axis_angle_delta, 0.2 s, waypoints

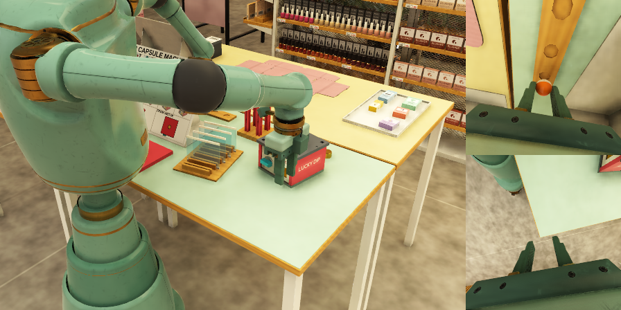R 507 -130 223, 0 0 -100, 61 80 0, 37. L 173 696 57, -28 19 -94, -58 -82 0, 30. Base. Camera 437 -1048 831, -5 85 -52, 100 5 0

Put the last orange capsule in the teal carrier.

right position: 0.0 0.0 0.0
left position: 2.7 -1.5 1.3; rotation: 0.00 -0.01 -1.00 9.8; gripper: 2.4
base: 0.0 0.0 0.0
